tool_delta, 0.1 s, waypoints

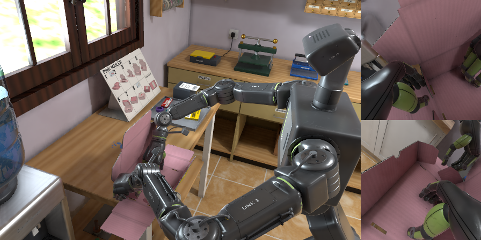R -52 806 905, 2 100 -2, -29 -1 -96, 70, tips 15 4 125, 21 90 125, 4 89 125, -12 90 122, -27 91 109. L -131 758 749, 14 95 28, 92 -2 -39, 19, tips 15 -30 124, 21 -63 125, 4 -64 125, -12 -65 122, -28 -67 109. Base. Camera 1644, 3 52 86, 100 -5 0

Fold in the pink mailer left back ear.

R503498508501500499503t499498500i500501500m500505501r500500500l500502499 L515497505505496507501t500500500i500501500m500500500r500500500l500500500 B500500500
